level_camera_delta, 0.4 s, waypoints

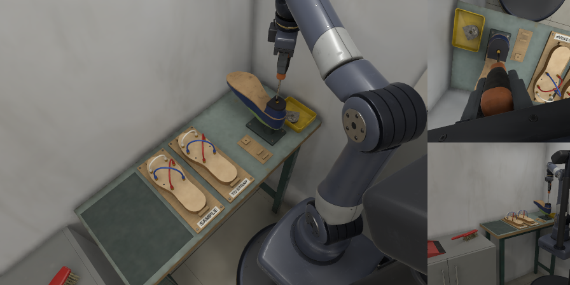R 149 555 616, 0 100 1, -27 1 -96, 29. Base. Camera 884, -6 83 55, 100 7 0

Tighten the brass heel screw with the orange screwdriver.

R500495501499501500471
